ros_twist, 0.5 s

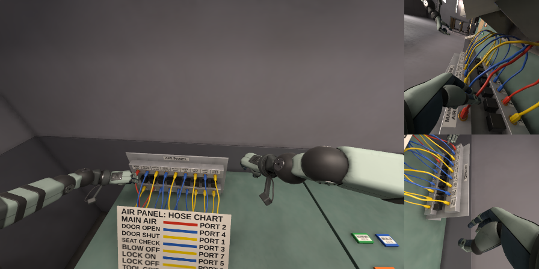R 489 -129 1191, 34 -21 -92, 68 73 8, 17, tips 12 18 104, 13 60 105, 5 36 62, -8 34 55. L 509 381 1020, 45 -19 -87, -18 94 -29, 0, tips 12 -35 106, 13 -47 107, 5 -37 58, -8 -35 51. Base. Camera 142 11 1592, 81 9 -58, 11 -99 0

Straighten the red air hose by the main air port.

right_twist: {linear: {x: 0.000, y: 0.000, z: 0.000}, angular: {x: 0.00, y: 0.00, z: 0.00}}
right_gripper: {position: 0.017}
right_thumb: {thumb_x: 0.000, thumb_y: 0.000, thumb_z: 0.000}
right_index: {index_x: 0.000, index_y: 0.000, index_z: 0.000}
right_middle: {middle_x: 0.000, middle_y: 0.000, middle_z: 0.000}
right_ring: {ring_x: 0.000, ring_y: 0.000, ring_z: 0.000}
left_twist: {linear: {x: -0.007, y: 0.010, z: 0.015}, angular: {x: 0.01, y: 0.10, z: -0.15}}
left_gripper: {position: 0.000}
left_thumb: {thumb_x: 0.000, thumb_y: 0.000, thumb_z: 0.000}
left_index: {index_x: 0.000, index_y: 0.000, index_z: 0.000}
left_middle: {middle_x: 0.000, middle_y: 0.000, middle_z: 0.000}
left_ring: {ring_x: 0.000, ring_y: 0.000, ring_z: 0.000}
cmd_vel: {linear: {x: 0.000, y: 0.000}, angular: {z: 0.000}}
